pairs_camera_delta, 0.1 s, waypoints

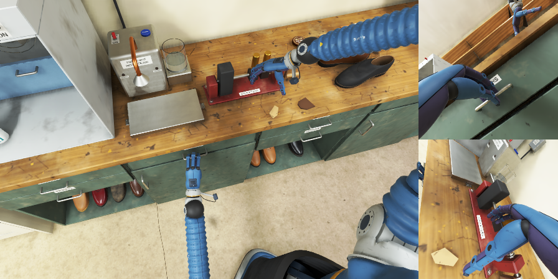R 247 -220 981, 2 50 87, -86 -43 27, 116, tips 15 -27 139, 23 111 142, 6 111 142, -11 111 137. L -60 79 1082, -3 -72 69, 3 69 72, 4, tips 15 -28 144, 24 -48 142, 6 -46 142, -11 -46 138. Camera 1717, -2 -50 -87

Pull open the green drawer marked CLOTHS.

R: position x=+0 y=+0 z=-1 rotation rx=+0.1 ry=+0.0 rz=+0.0 | L: position x=+1 y=-1 z=-3 rotation rx=+0.1 ry=-0.1 rz=+0.0 grip=-4 thumb thumb_x=+2 thumb_y=-25 thumb_z=-3 index index_x=-3 index_y=+13 index_z=-7 middle middle_x=+0 middle_y=+5 middle_z=-3 ring ring_x=+1 ring_y=+4 ring_z=-2
